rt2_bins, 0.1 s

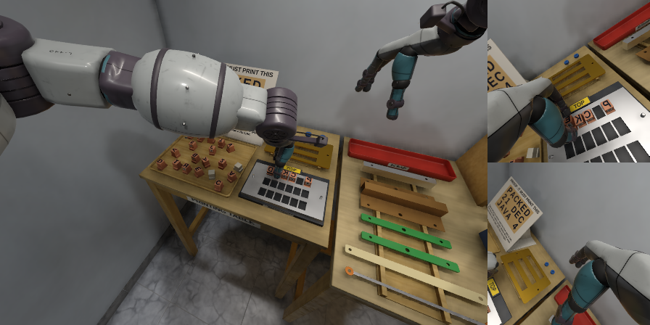R 684 -368 257, 0 0 -100, 100 0 0, 119, tips 21 -14 152, 30 130 154, 6 130 155. L 642 -136 46, -12 6 -99, -92 37 14, 16, tips 22 -32 153, 23 -83 155, 9 -55 93. Base. Head -3 46. Camera 243 -4 488, 70 -3 -72, -5 -100 0

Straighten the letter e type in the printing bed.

0 128 128 128 128 128 128 0 128 128 128 128 128 128 128 128 128 128 128 128 128 127 128 217 128 128 128 128 129 128 128 128 128 128 128 128 128 128
